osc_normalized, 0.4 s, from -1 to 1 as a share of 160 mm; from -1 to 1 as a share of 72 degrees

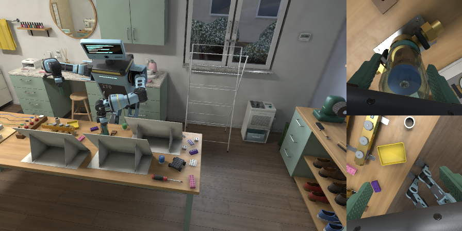R 407 -288 324, 0 -1 -100, -71 -70 0, 110. L 532 136 110, 0 0 -100, 70 72 0, 74. Base. Camera 1709 948 1057, -84 -19 -52, -24 97 3

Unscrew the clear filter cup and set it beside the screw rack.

[0.000, 0.000, 0.000, 0.000, 0.000, 0.000, -1.00, 0.000, 0.000, 0.000, 0.000, 0.000, -0.005, 0.70, 0.000, 0.000, 0.000]
